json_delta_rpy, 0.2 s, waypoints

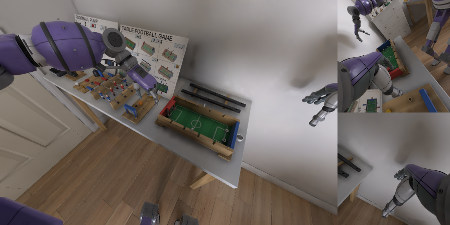R 539 -396 934, 0 0 -100, 96 -27 0, 96, tips 15 -12 123, 21 106 124, 4 106 125, -13 107 122. L 489 188 892, 2 -1 -100, 20 98 0, 44, tips 15 -7 124, 15 -87 125, 7 -43 74, -10 -40 66. Base. Head 14 52. Camera 179 19 1234, 60 15 -78, 25 -97 0

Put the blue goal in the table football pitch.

{"right": {"position": {"x": -0.1, "y": 0.0, "z": -0.6}, "rotation": {"roll": -0.2, "pitch": 0.0, "yaw": 0.1}, "thumb": {"thumb_x": -0.1, "thumb_y": 0.1, "thumb_z": 0.0}, "index": {"index_x": 0.0, "index_y": -0.1, "index_z": 0.0}, "middle": {"middle_x": 0.0, "middle_y": -0.1, "middle_z": 0.0}, "ring": {"ring_x": 0.0, "ring_y": -0.1, "ring_z": 0.0}}, "left": {"position": {"x": -3.4, "y": 10.2, "z": -0.7}, "rotation": {"roll": 0.0, "pitch": -0.1, "yaw": 9.4}, "grip": 0.42, "thumb": {"thumb_x": 0.0, "thumb_y": -3.2, "thumb_z": 0.0}, "index": {"index_x": 0.0, "index_y": 3.2, "index_z": 0.0}, "middle": {"middle_x": -0.1, "middle_y": 0.0, "middle_z": -1.4}, "ring": {"ring_x": -0.1, "ring_y": 0.0, "ring_z": -1.4}}, "base": {"forward": 0.0, "left": 0.2, "turn_left": 0.0}}
